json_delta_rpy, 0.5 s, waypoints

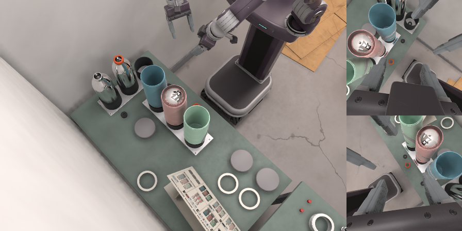R 469 -130 556, 15 46 -88, 91 -41 -6, 72. L 469 -36 556, 15 -42 -89, -91 -42 4, 72. Base. Camera 1001 409 1574, -22 -27 -94, -71 70 -4

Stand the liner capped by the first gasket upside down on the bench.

{"right": {"position": {"x": 19.2, "y": -29.2, "z": -30.8}, "rotation": {"roll": 16.4, "pitch": 18.0, "yaw": -19.9}}, "left": {"position": {"x": -5.6, "y": 11.0, "z": 9.3}, "rotation": {"roll": -1.3, "pitch": -0.8, "yaw": -0.5}}, "base": {"forward": 0.0, "left": 0.1, "turn_left": 0.0}}
